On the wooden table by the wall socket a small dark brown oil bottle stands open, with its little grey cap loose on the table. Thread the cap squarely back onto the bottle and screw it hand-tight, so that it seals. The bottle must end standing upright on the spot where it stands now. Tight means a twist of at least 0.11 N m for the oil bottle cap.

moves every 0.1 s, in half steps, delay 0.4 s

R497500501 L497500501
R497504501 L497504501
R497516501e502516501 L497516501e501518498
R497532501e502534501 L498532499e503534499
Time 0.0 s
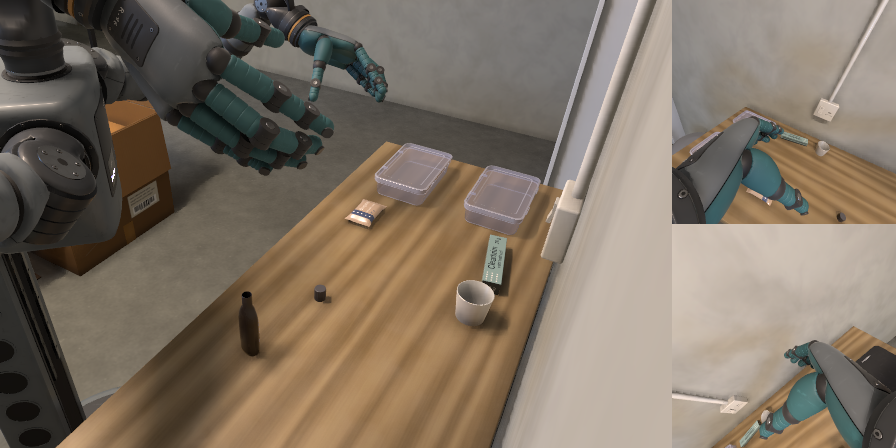C536 R491540354577545545534530411096t515488623i521606624m504606625r487607622l472604602e410552316 L508587468517562424402505482096t515512623i521394624m504394625r487393622l472396602e429604519

R497546501e500544500 L498546499e500546500
R498552499e502550496 L497552501e496548500
R496546498e502546496 L497548501e498546499
R496538500e500538500 L497540501e501540498
R497536501e501534503 L498534499e503538499
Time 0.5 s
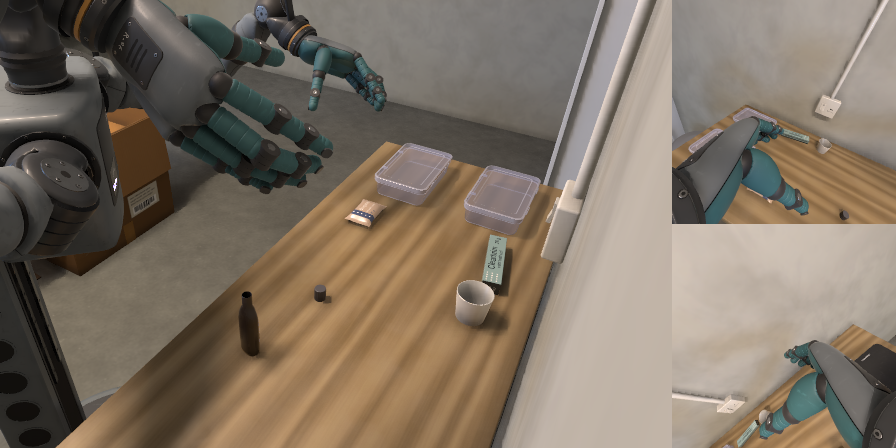C536 R491545354577545545534531411096t515488623i521606624m504606625r487607622l472604602e410556316 L508592468517562424402505482096t515512623i521394624m504394625r487393622l472396602e429608519

R497534501e501534503 L497532501e504536500
R497524501e499528506 L497524501e507530499
R497510501
hold
hold
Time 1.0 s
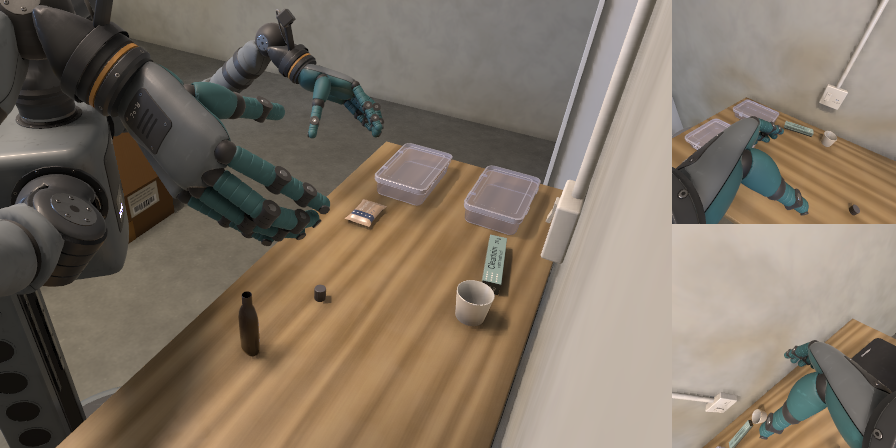C536 R491557354577545545534531411096t515488623i521606624m504606625r487607622l472604602e410569316 L508604468517562424402505482096t515512623i521394624m504394625r487393622l472396602e428620519

L498502499
hold
hold
Lr500503501
Li501500500m501500500r500525500l501510505
Li502500500m502500500r501555484l504540505
